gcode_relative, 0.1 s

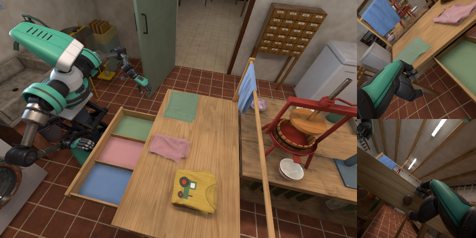R 259 -246 715, 93 4 -38, 38 1 93, 51, tips 15 14 124, 21 80 125, 4 80 125, -12 79 122, -28 82 109. L 495 197 883, 7 -1 -100, -99 9 -7, 31, tips 15 -24 125, 21 -69 126, 4 -70 125, -13 -70 122, -27 -72 109. Base. Camera 924 -701 1732, -11 64 -76, 97 22 5

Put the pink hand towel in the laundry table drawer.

T1 G91 G1 X0.1 Y-8.8 Z9.6 A0.1 B-0.2 C0.6 S50.8
T2 G91 G1 X0.0 Y0.0 Z0.0 A0.0 B0.0 C0.0 S31.2
